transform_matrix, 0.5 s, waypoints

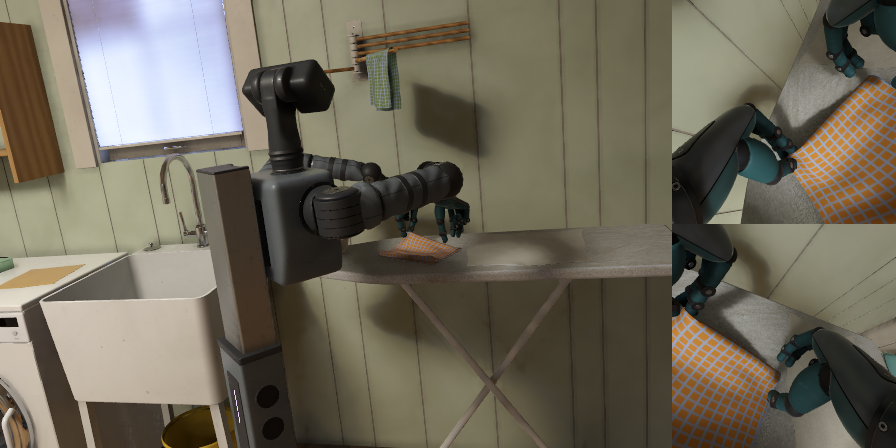R 562 97 928, 0 0 -100, 95 32 0, 42, tips 15 18 124, 24 75 126, 6 75 126, -10 41 65, -22 40 59. L 531 246 922, 0 0 -100, -100 -4 0, 0, tips 14 -30 125, 23 -45 124, 7 -46 125, -10 -43 56, -22 -42 51. Camera -455 -1115 1357, 47 86 -22, 86 -50 -12
right matrix: -0.318 0.948 0.002 0.562 0.948 0.318 -0.004 0.097 -0.004 0.001 -1.000 0.928; gripper: 0.042; thumb: 0.015 0.018 0.124; index: 0.024 0.075 0.126; middle: 0.006 0.075 0.126; ring: -0.010 0.041 0.065; little: -0.022 0.040 0.059
left matrix: 0.038 -0.999 -0.004 0.531 -0.999 -0.038 -0.004 0.246 0.004 0.004 -1.000 0.922; gripper: 0.000; thumb: 0.014 -0.030 0.125; index: 0.023 -0.045 0.124; middle: 0.007 -0.046 0.125; ring: -0.010 -0.043 0.056; little: -0.022 -0.042 0.051

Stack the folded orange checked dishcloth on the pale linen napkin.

right matrix: -0.311 0.950 0.005 0.564 0.950 0.311 0.003 0.103 0.001 0.006 -1.000 0.897; thumb: 0.015 0.019 0.124; middle: 0.006 0.076 0.126; ring: -0.010 0.040 0.065; little: -0.021 0.039 0.059
left matrix: 0.038 -0.999 -0.004 0.531 -0.999 -0.038 -0.004 0.247 0.004 0.004 -1.000 0.922; thumb: 0.016 -0.045 0.121; index: 0.021 -0.040 0.122; middle: 0.006 -0.041 0.122; little: -0.022 -0.041 0.052
